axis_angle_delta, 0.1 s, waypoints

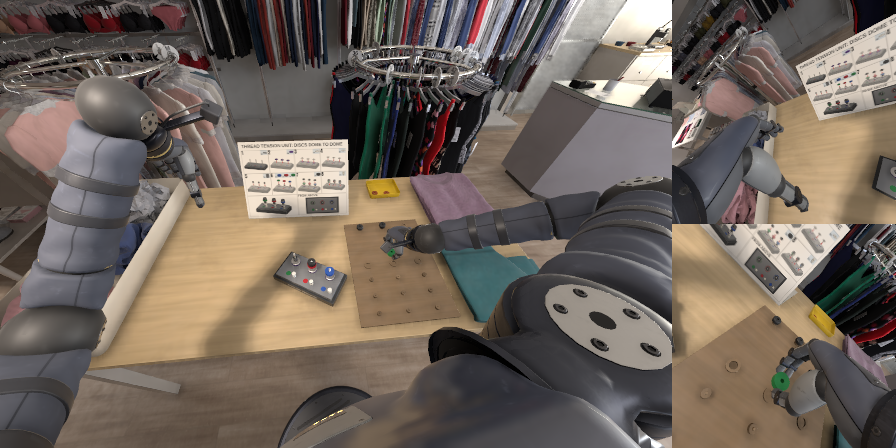R 412 -405 71, 0 0 -100, 97 -25 0, 22, tips 15 29 124, 24 66 125, 7 67 125, -10 42 56, -22 42 51. L 608 47 378, 0 0 -100, -100 0 0, 96, tips 15 12 123, 21 -106 124, 4 -106 125, -13 -107 122, -28 -104 102. Base. Camera 119 -38 684, 59 -32 -74, -47 -88 0

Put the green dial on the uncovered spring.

right position: 2.1 2.8 1.0; rotation: 0.08 0.67 0.73 0.1; gripper: 0.8; thumb: 0.0 0.6 -0.1; index: -0.1 -0.3 -0.1; middle: 0.0 -0.4 -0.1; ring: 0.0 0.0 0.0; little: 0.0 0.0 0.0
left position: 0.0 0.0 -0.1
base: 0.1 0.0 0.0
